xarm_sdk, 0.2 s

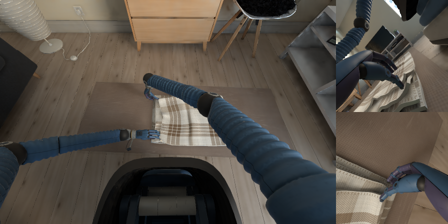R 818 106 87, -13 -50 -86, 25 82 -51, 45, tips 15 12 144, 23 71 142, 6 71 142, -11 72 137. L 473 88 91, 4 -69 -72, -4 72 -70, 40, tips 14 -14 144, 23 -69 142, 6 -69 142, -10 -70 138. Camera 278 2 981, 42 -1 -91, -1 -100 1
right.set_servo_cartesian([818.4, 106.4, 87.3, -149.3, 1.3, 163.6])
right.set_gripper_position(326)
right.move_thumb(14.6, 11.6, 144.1)
right.move_index(22.9, 71.0, 142.1)
right.move_middle(6.0, 71.5, 142.3)
right.move_ring(-10.7, 72.0, 137.3)
left.set_servo_cartesian([472.7, 88.5, 90.9, -136.0, 0.0, -177.0])
left.set_gripper_position(296)
left.move_thumb(14.5, -13.6, 144.2)
left.move_index(22.9, -68.9, 142.1)
left.move_middle(5.7, -69.3, 142.3)
left.move_ring(-10.3, -70.0, 137.5)

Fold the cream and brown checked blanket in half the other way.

right.set_servo_cartesian([807.6, 93.5, 84.3, -146.8, 0.4, 171.3])
right.set_gripper_position(328)
right.move_thumb(14.8, 12.1, 144.4)
right.move_index(23.0, 71.8, 142.7)
right.move_middle(6.2, 71.0, 141.8)
right.move_ring(-11.0, 72.4, 137.4)
left.set_servo_cartesian([471.8, 74.5, 85.3, -135.9, 0.1, -177.0])
left.move_thumb(14.5, -13.7, 144.2)
left.move_index(22.9, -69.6, 142.4)
left.move_ring(-11.1, -70.0, 137.5)
